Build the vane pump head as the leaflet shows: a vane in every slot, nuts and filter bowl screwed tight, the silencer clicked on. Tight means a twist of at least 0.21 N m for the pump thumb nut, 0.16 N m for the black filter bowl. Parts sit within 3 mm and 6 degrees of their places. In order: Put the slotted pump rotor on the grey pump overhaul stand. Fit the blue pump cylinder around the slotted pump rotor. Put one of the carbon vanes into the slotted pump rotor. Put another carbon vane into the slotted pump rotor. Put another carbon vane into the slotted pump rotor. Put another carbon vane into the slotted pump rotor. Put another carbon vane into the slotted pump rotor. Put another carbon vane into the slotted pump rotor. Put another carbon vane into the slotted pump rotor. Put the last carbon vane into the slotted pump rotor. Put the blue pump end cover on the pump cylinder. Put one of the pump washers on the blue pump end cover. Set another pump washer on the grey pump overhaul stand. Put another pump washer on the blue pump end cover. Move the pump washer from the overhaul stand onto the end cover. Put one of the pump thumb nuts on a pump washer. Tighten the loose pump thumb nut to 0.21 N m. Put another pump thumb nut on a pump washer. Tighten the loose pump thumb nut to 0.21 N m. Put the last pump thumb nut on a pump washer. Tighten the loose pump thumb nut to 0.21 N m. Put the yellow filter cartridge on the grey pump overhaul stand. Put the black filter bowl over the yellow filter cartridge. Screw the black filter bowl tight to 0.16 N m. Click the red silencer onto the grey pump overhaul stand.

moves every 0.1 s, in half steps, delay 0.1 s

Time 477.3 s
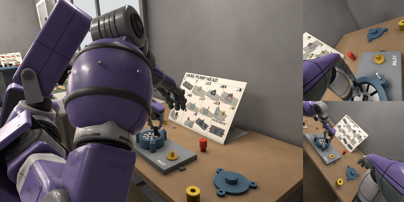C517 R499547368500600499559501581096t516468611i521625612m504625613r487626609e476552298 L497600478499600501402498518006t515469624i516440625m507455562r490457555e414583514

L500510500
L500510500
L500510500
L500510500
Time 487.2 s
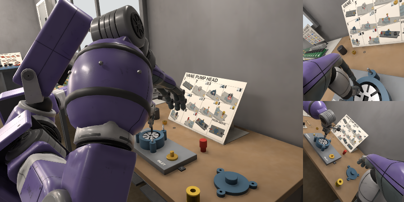C517 R499547368500600499559501581096t516468611i521625612m504625613r487626609e476552298 L492598486499600500482500402005t515467624i516438625m507455563r490457556e429554508

L496502500507498499500e504488495
L497506501
L498510499e501490498
L500512500502500501500e501488498
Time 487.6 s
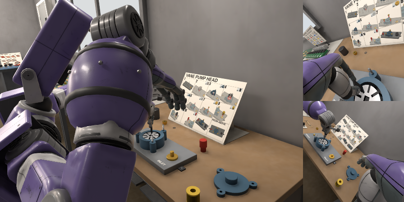C517 R499547368500600499559501581096t516468611i521625612m504625613r487626609e476552298 L491599486500600503483503402005t515467624i516438625m507455563r490457556e429552508

L500508500e502484496
L500506500e503488499
L500508500e499492497
L500512500e498488499
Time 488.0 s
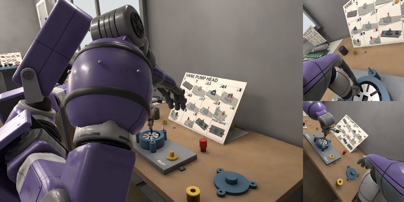C517 R499547368500600499559501581096t516468611i521625612m504625613r487626609e476552298 L491601486500600504483504402005t515467624i516438625m507455563r490457556e429549507

L500510500e498488499
L500510500e498490499
L500512500e501494498
L500510500e501494498
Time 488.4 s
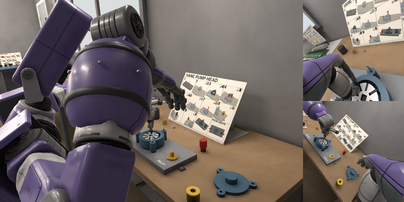C517 R499547368500600499559501581096t516468611i521625612m504625613r487626609e476552298 L491604486500600504483504402005t515467624i516438625m507455563r490457556e429547507

L498510499e502490496
L498512499e502490496
L500512500e502490496
L500508500e501494498
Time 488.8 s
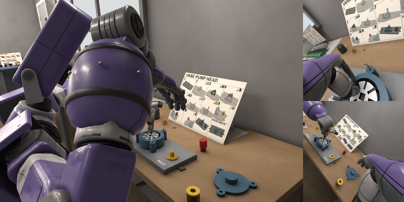C517 R499547368500600499559501581096t516468611i521625612m504625613r487626609e476552298 L491606486500600504483504402005t516467624i516438625m507455563r490457556e430545506

Le501496498
hold
hold
Lt501488497i501511497r500499500
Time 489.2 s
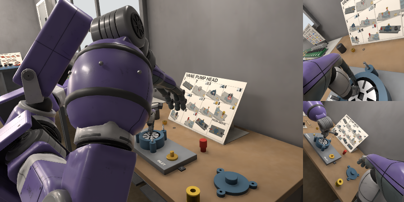C517 R499547368500600499559501581096t516468611i521625612m504625613r487626609e476552298 L491607486500600504483504402005t516467624i516438625m507455563r490457556e430545506

Lt501495499i501505499
Lt500501500i500499500r500501500
Lr500501500
Lt500502500i500498500
Lt500502500i500498500
Lt500505500i500496500m500500501
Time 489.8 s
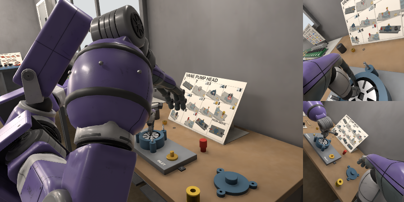C517 R499547368500600499559501581096t516468611i521625612m504625613r487626609e476552298 L491607486500600504483504402009t516470624i516435625m507455563r490458556e430545506

Lt500506500i500496500m500501505r500501505
Lm500500506r500502506
Li499498500m500500506r500502506
Lm500500506r500501505
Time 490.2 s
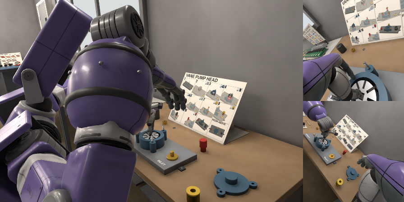C517 R499547368500600499559501581096t516468611i521625612m504625613r487626609e476552298 L491607486500600504483504402017t515475624i516431625m507456569r490460562e430545506

L497484501500502500500m500501504r500500504
L491464505500504500500m499501503e483470504
L476452522500510500500m499500502e457452515
L456456545497516501500r500500501e425462534
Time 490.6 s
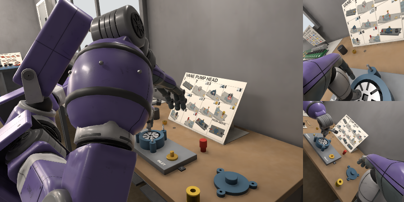C517 R499547368500600499559500581096t516468611i521625612m504625613r487626609e476552298 L489601488500600504479504402017t515475624i515431625m506457573r490460565e426539507

L437466565497520501500e397486551
L426478575497522501500e381504553
L420488580500524500500e367524551
L417492581500524500500
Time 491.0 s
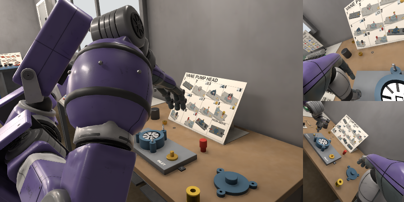C517 R499547368500600499559500581096t516468611i521625612m504625613r487626609e476552298 L474595503500600503464503407017t515475624i515430625m506457574r490460566e401540518

L418498579499522502500
L417502581497522501500
L418504579498524499500
L416502578500524500500
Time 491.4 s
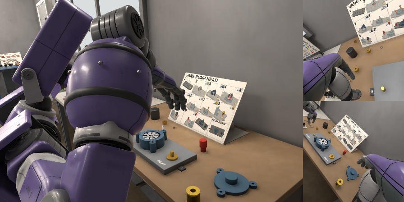C517 R499547368500600499559501581096t516468611i521625612m504625613r487626609e476552298 L457595519501600502449502414017t515475624i515430625m506457574r490460566e372550521

L414502579499524502500
L415502580499524502500
L415504580500524500500
L413504581500524500500
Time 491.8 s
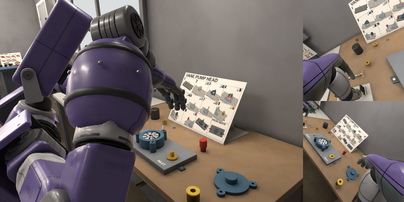C517 R499547368500600499559501581096t516468611i521625612m504625613r487626609e476552298 L439596536501600501434501425017t515475624i515430625m506457574r490460566e348561515

L414508577499522502500
L420512573499522502500
L430532566500522500500
L443552554500522500500
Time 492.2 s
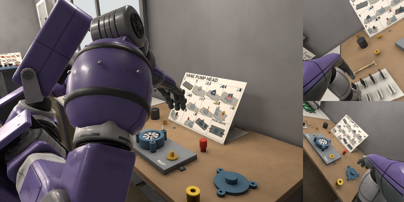C517 R499547368500600499559500581096t516468611i521625612m504625613r487626609e476552298 L422599551501600500423501436017t515475624i515430625m506457574r490460566e336567507

L461562536499518502500e483518484
L478558517500512500500
L491538505
hold
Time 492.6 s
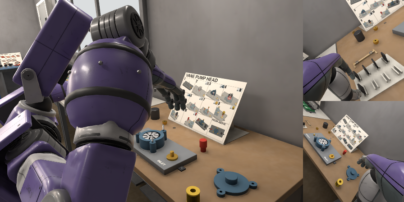C517 R499547368500600499559501581096t516468611i521625612m504625613r487626609e476552298 L417610556501600500417500444017t515475624i515430625m506457574r490460566e333570504

hold
hold
L506510502499500502500
L509520504
L509524504
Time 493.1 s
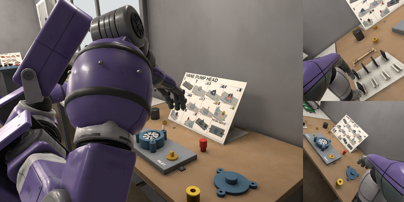C517 R498547368500600499559501581096t516468611i521625612m504625613r487626609e476552298 L417612557500600499417500444017t515475624i515430625m506457574r490460566e334569505

L504520502
hold
L500504500
hold
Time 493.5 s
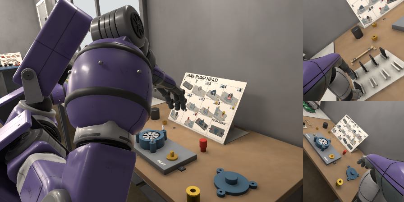C517 R498547368500600499559501581096t516468611i521625612m504625613r487626609e476552298 L418615557500600499417500444017t515475624i515430625m506457574r490460566e334569505

hold
Lt500497500i500503500
Lt500495500i500505500
Li500505500
Lt499496500i500506500
